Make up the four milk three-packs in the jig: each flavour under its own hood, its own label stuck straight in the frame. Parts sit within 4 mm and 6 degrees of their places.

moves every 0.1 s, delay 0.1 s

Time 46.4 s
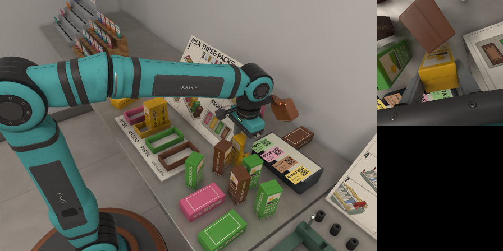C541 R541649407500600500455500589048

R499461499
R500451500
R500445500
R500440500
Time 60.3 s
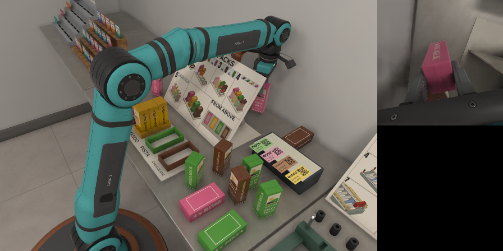C541 R569638474500600500449500414038

R497437500500507500500
R496435501500506500500
R494434502500505500500
R494434502500505500500
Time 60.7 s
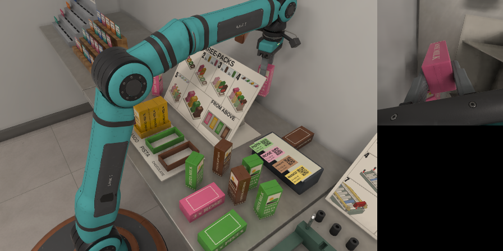C541 R569618474500600500442500419038

R494435502500504499500
R493437502500505500500
R489439502500505500500
R479442502500506500500
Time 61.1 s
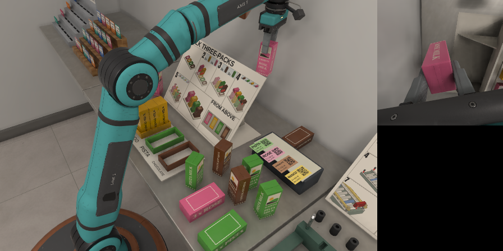C541 R567596475500600500437500422038

R467448502500506500500
R455460501500506500500
R445472501500506500500
R439485502500506500500
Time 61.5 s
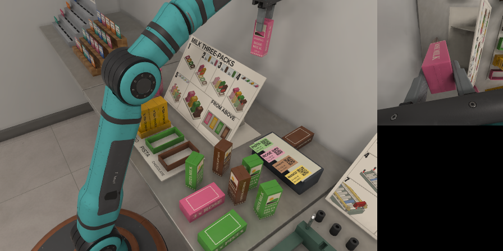C541 R558579476500600500432500427038

R436493502500506500500
R435498503500506500500
R434499502500505500500
R434500502500505500500
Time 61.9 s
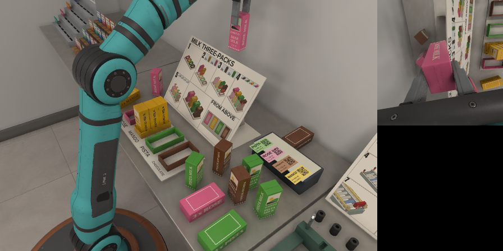C541 R537576477500600500427500432038

R434501502501505500500
R435503503501506500500
R435504503501506501500
R437506503500505501500
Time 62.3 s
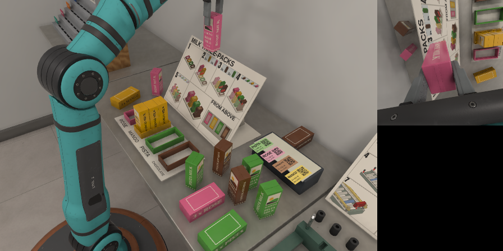C541 R515577478501600500423500437038

R438508502500504501500
R439513501500504500500
R440519499501504500500
R442526498501503500500
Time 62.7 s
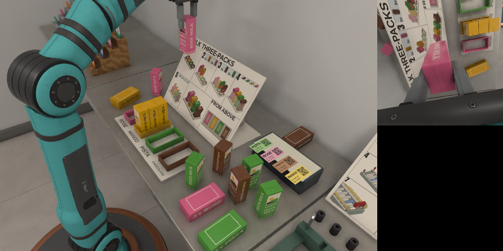C541 R494580479500600499419500441038

R445532498501502501500
R450537497
R455542496500501501500
R460546495
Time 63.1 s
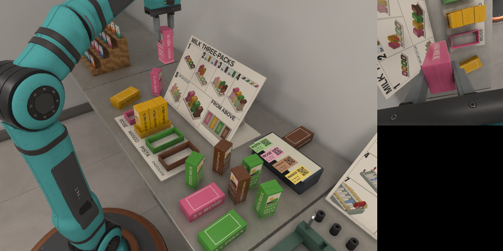C541 R475590479500600500417500444038

R463549495
R468551496
R473551497
R481550497
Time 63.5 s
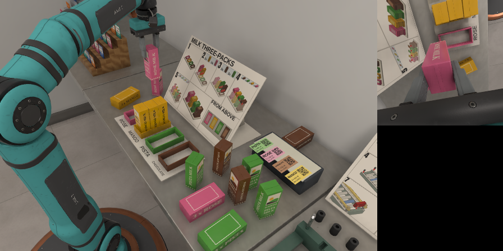C541 R463607478500600499417500444038

R489548497
R495544498
R498539499
R499533499
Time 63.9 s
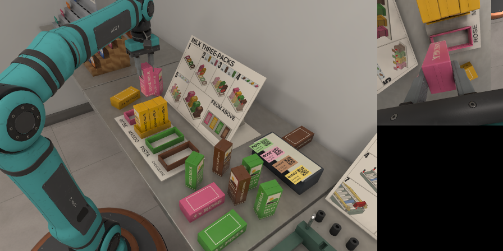C541 R458624477500600499417500444038

R500529499
R500523498
R500517499
R500509499
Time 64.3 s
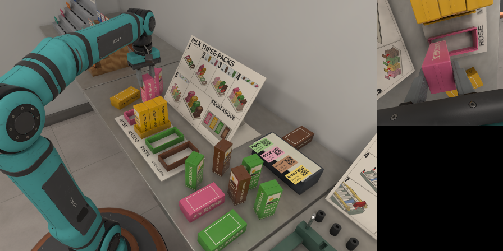C541 R458635477500600500417500444038

hold
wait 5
R500499498
hold
hold
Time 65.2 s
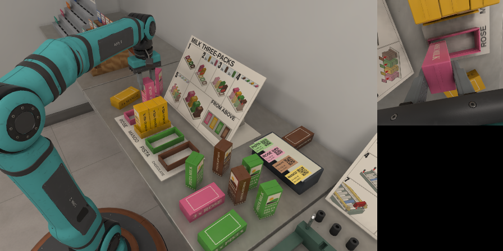C541 R458638477500600500417500444038

R500498499
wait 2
R499499499
R499502499
R499504499
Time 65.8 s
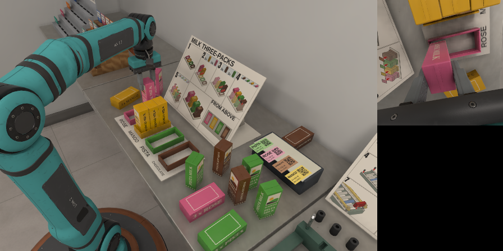C541 R458638477500600500417500444038

R499505498
R499505499
R499505499
R500505500
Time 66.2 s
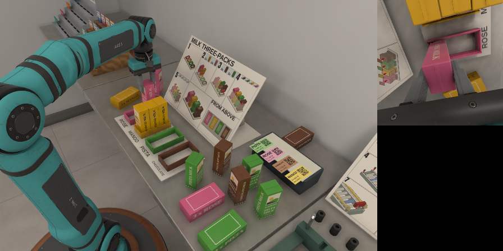C541 R458640477500600500417500444038

R500505499
R500505499
R499506499
R499506499
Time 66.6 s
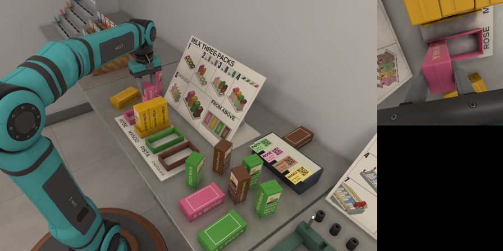C541 R458643477500600500417500444038

R499506499
R499505499
R499505499
R500505499
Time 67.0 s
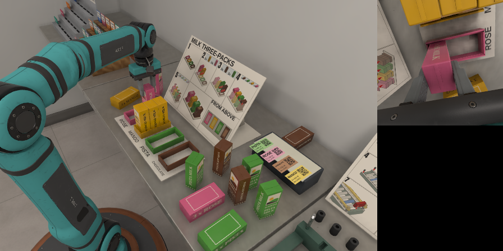C541 R458645477500600500417500444038

R500504499
hold
hold
hold
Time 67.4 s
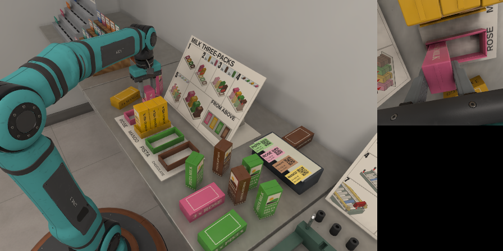C541 R458647477500600500417500444038

R499499499500500500530
hold
hold
hold
hold
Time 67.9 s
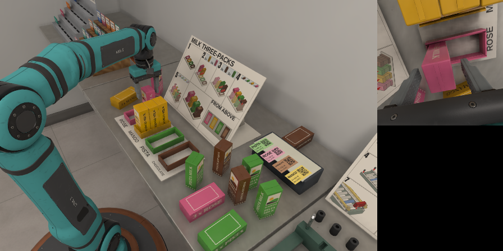C541 R458647477500600500417500444068

hold
R500498498
R500492498
R500484498
R500473499
R500465499
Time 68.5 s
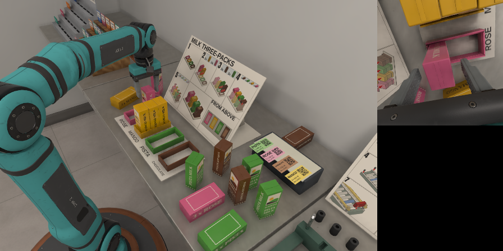C541 R458644477500600500417500444068

R503458501
R509453504500499500500
R519452508500498500500
R529453511500496500500
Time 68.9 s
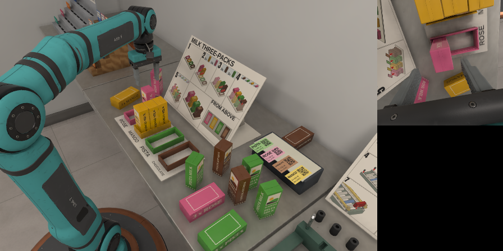C541 R460631478500600500417500444068

R537455513500495500500
R541456515500495500500
R542457515500495499500
R542457515500495499500
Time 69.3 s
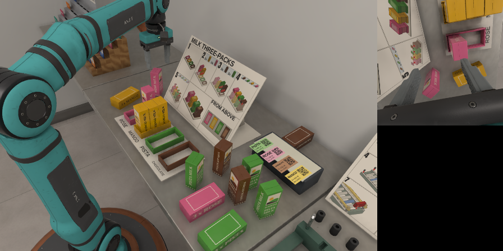C541 R472616483499600500421499439068

R543459515500495499500
R545461517500495500500
R548466518500494500500
R551471519500494500500
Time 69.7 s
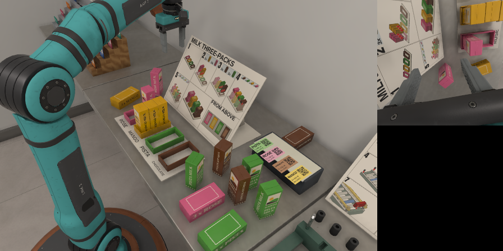C541 R486602488500600500424500435068

R554477519500494499500
R556482521500494499500
R558488522500494499500
R558494522500494500500
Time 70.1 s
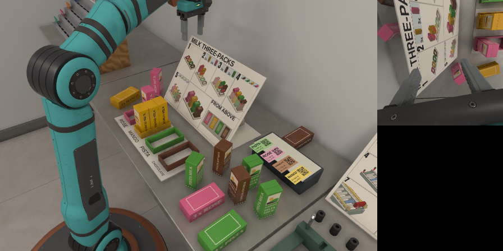C541 R504594496500600500429500429068

R558499522500494500500
R557503522500494499500
R557506522500494499500
R556510521500494499500
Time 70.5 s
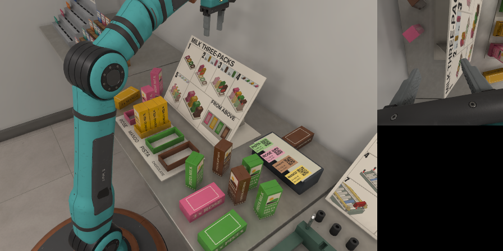C541 R523594504500600500434500425068

R552520518500494500500
R545532515500494500500
R532544511500495499500
R519551507500495499500
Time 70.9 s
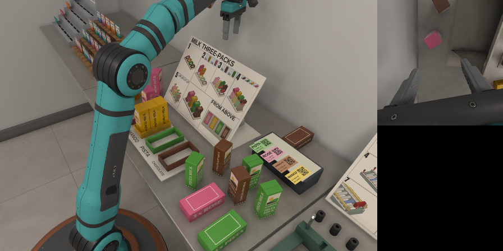C541 R541602510499600500440500420068

R509551503500496499500
R504548499
R502542499501497500500
R502538498
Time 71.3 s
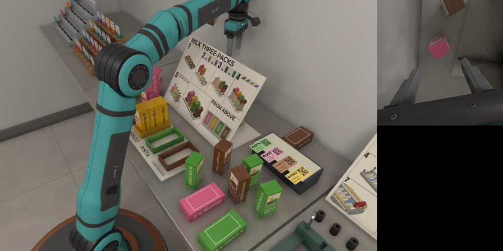C541 R544619512500600500443500418068

R501532499501497500500
R501528500
R500522500500498500500
R500517499
